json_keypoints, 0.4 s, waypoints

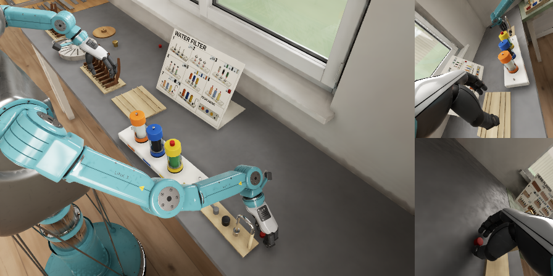R 445 -581 17, 0 0 -100, -29 -96 0, 31, tips 15 24 124, 24 69 126, 6 70 125. L 422 252 234, 0 0 -100, -58 82 0, 62, tips 15 -8 125, 24 -85 126, 6 -85 126. Base. Camera 2 -773 948, 48 49 -73, 71 -70 0
{"right": {"points": [444.1, -580.7, 137.2, 451.8, -556.4, 17.2, 437.3, -605.3, 17.2], "thumb": [15.4, 23.9, 124.3], "index": [23.7, 69.5, 125.7], "middle": [5.9, 70.3, 125.4]}, "left": {"points": [421.4, 252.1, 354.1, 398.0, 286.1, 234.1, 445.7, 218.8, 234.0], "thumb": [14.7, -7.9, 124.7], "index": [24.0, -85.5, 125.6], "middle": [6.3, -85.3, 125.8]}, "base": [0.0, 0.0, 0.000]}

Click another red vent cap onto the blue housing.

{"right": {"points": [444.0, -580.8, 137.3, 449.7, -563.4, 17.3, 439.2, -598.6, 17.3], "thumb": [15.5, 30.7, 124.3], "index": [23.7, 59.7, 125.7], "middle": [6.4, 62.3, 125.5]}, "left": {"thumb": [14.8, -8.0, 124.7], "index": [23.8, -86.1, 125.6], "middle": [6.3, -85.5, 125.8]}, "base": [0.0, -0.1, 0.000]}
